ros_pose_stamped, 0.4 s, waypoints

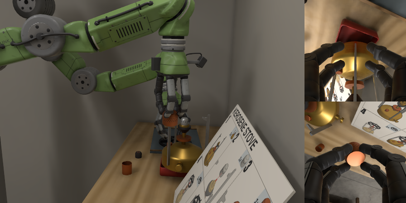R 603 -142 247, 0 0 -100, 42 -91 0, 10, tips 19 -11 145, 18 14 146, -18 17 146, -18 -17 146. L 608 96 101, 14 -35 -93, 93 38 0, 36, tips 19 26 147, 18 -26 147, -18 -27 147, -18 27 147. Base. Camera 622 -833 427, -9 97 -22, 99 10 2
right_pose: {position: {x: 0.6030, y: -0.1416, z: 0.2467}, orientation: {x: 0.977, y: 0.215, z: 0.000, w: 0.001}}
right_gripper: {position: 0.0095}
right_thumb: {thumb_x: 0.0192, thumb_y: -0.0113, thumb_z: 0.1448}
right_index: {index_x: 0.0184, index_y: 0.0143, index_z: 0.1456}
right_middle: {middle_x: -0.0184, middle_y: 0.0166, middle_z: 0.1460}
right_ring: {ring_x: -0.0184, ring_y: -0.0172, ring_z: 0.1455}
left_pose: {position: {x: 0.6075, y: 0.0958, z: 0.1008}, orientation: {x: 0.548, y: 0.814, z: -0.107, w: 0.159}}
left_gripper: {position: 0.0359}
left_thumb: {thumb_x: 0.0186, thumb_y: 0.0258, thumb_z: 0.1466}
left_index: {index_x: 0.0184, index_y: -0.0261, index_z: 0.1466}
left_middle: {middle_x: -0.0184, middle_y: -0.0266, middle_z: 0.1468}
left_ring: {ring_x: -0.0184, ring_y: 0.0265, ring_z: 0.1468}
base: {forward: 0.0000, left: 0.0000, turn_left: 0.000}

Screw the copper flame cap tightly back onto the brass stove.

right_pose: {position: {x: 0.6183, y: -0.0838, z: 0.2426}, orientation: {x: 0.955, y: 0.298, z: 0.000, w: -0.001}}
right_gripper: {position: 0.0000}
right_thumb: {thumb_x: 0.0163, thumb_y: 0.0046, thumb_z: 0.1369}
right_index: {index_x: 0.0264, index_y: -0.0198, index_z: 0.1246}
right_middle: {middle_x: -0.0154, middle_y: -0.0224, middle_z: 0.1180}
right_ring: {ring_x: -0.0104, ring_y: 0.0218, ring_z: 0.1205}
left_pose: {position: {x: 0.6078, y: 0.0962, z: 0.1011}, orientation: {x: 0.548, y: 0.814, z: -0.107, w: 0.159}}
left_gripper: {position: 0.0194}
left_thumb: {thumb_x: 0.0186, thumb_y: 0.0167, thumb_z: 0.1465}
left_index: {index_x: 0.0184, index_y: -0.0174, index_z: 0.1466}
left_middle: {middle_x: -0.0184, middle_y: -0.0179, middle_z: 0.1468}
left_ring: {ring_x: -0.0184, ring_y: 0.0168, ring_z: 0.1468}
